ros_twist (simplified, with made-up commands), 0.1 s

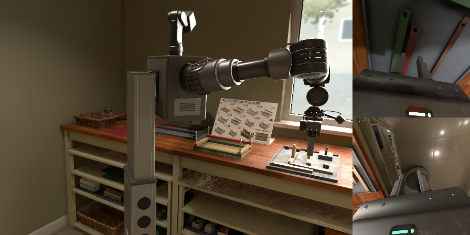R 435 -456 207, 0 0 -100, -70 -71 0, 33. L 449 745 72, 0 -1 -100, -76 -65 0, 31. Base. Camera -379 -1218 515, 33 92 -19, 94 -34 3

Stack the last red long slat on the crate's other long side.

right_twist: {linear: {x: 0.000, y: 0.000, z: 0.000}, angular: {x: 0.00, y: 0.00, z: 0.00}}
right_gripper: {position: 0.033}
left_twist: {linear: {x: 0.000, y: 0.001, z: -0.028}, angular: {x: 0.00, y: -0.01, z: -0.04}}
left_gripper: {position: 0.031}
cmd_vel: {linear: {x: 0.000, y: 0.000}, angular: {z: 0.00}}
